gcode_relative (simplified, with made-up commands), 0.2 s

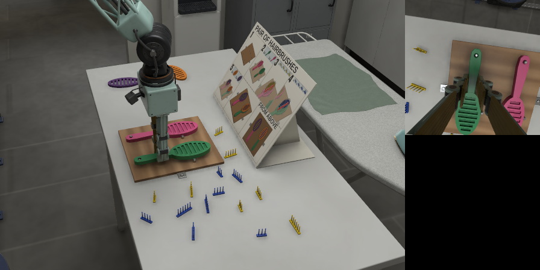R 809 -249 925, 1 0 -100, 0 100 0, 23. Base. Camera 572 -1286 1779, 27 75 -60, 95 -32 1

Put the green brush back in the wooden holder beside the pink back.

G91 G1 X0.2 Y-0.1 Z-4.6 A0.0 B0.0 C0.0 S0.0
